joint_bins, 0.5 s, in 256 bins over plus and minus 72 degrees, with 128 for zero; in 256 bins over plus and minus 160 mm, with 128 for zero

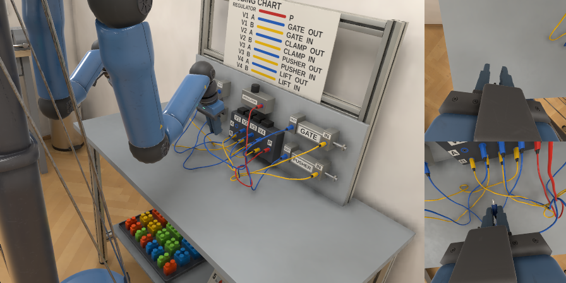R joints -27 9 106 -9 -98 24, 510 -36 147, 34 -1 -94, 0 -100 1, 11. L joints 38 -8 122 15 -100 -44, 385 380 128, 34 -6 -94, -19 -98 0, 25. Torso joints 763. Base. Camera -245 -858 702, 59 65 -48, 77 -64 8

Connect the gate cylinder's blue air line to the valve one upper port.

128 150 86 128 148 131 0 128 128 128 128 128 128 69 128 128 128 128
